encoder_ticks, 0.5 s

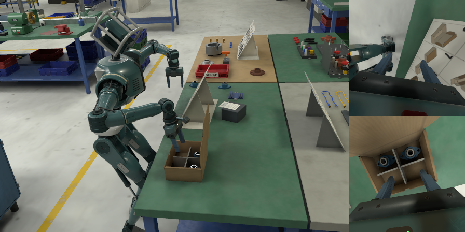R joints 85 89 -86 120 -100 79 -136, 394 -411 142, 24 -5 -97, -21 -98 0, 70. L joints 95 78 -90 138 -86 92 -32, 302 281 160, 0 0 -100, 100 -2 0, 75. Torso joints 372. Base. Camera 579 -1729 986, -13 88 -46, 99 11 -8
3019,3056,1069,3412,906,2952,503,70,3128,2938,1023,3613,1072,3100,1685,75,372,0,0,2048

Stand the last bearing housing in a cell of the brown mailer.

3021,2984,1102,3533,933,3048,914,74,3128,2939,1023,3612,1072,3099,1685,75,372,0,0,2048
